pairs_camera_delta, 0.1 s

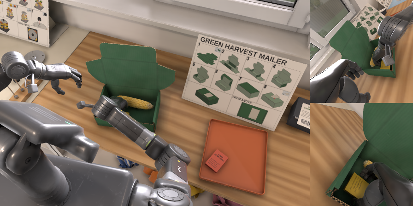R -174 52 1118, 2 61 79, 16 -79 60, 63, tips 16 7 125, 20 85 125, 4 85 125, -12 86 122, -27 93 108. L -330 -57 990, 11 52 85, -87 46 -18, 50, tips 15 -14 124, 21 -80 126, 4 -79 125, -13 -80 121, -28 -82 110. Base. Camera 1728, -3 -56 -83

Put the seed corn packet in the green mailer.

R: position x=+0 y=+0 z=+0 grip=+1 thumb thumb_x=-1 thumb_y=+0 thumb_z=+0 index index_x=+0 index_y=+1 index_z=+0 middle middle_x=+0 middle_y=+2 middle_z=+0 ring ring_x=+0 ring_y=+2 ring_z=+0 little little_x=-1 little_y=+0 little_z=+0 | L: position x=+0 y=+0 z=+0 rotation rx=+0.1 ry=-0.1 rz=+0.0 grip=+1 thumb thumb_x=+0 thumb_y=+0 thumb_z=+0 middle middle_x=+0 middle_y=+0 middle_z=+0 little little_x=+0 little_y=+0 little_z=+0 | base forward=+0 left=+0 turn_left=+0.0
